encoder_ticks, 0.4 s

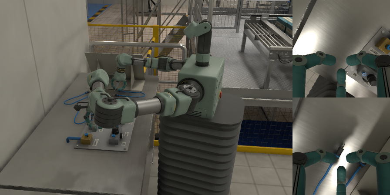R joints 66 37 -57 63 95 -102 127, 654 -338 42, 21 5 -98, 24 -97 0, 22, tips 0 -19 133, 17 9 133, -16 10 133. L joints 106 59 -99 120 133 -120 -90, 427 330 188, 4 16 -99, 99 -17 2, 23, tips 0 19 133, 17 -10 133, -17 -10 133. Torso joints 437. Base. Camera -172 1264 912, 31 -83 -46, -93 -36 0
2804,2470,1399,2769,3132,893,3494,22,0,-19,133,17,9,133,-16,10,133,3258,2724,921,3410,3564,684,1028,23,0,19,133,17,-10,133,-17,-10,133,437,0,0,2048

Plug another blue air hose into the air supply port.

2801,2470,1400,2769,3129,897,3490,22,0,-20,133,16,9,133,-17,10,133,3258,2721,918,3411,3569,680,1028,22,0,19,133,17,-10,133,-17,-9,133,437,0,0,2048
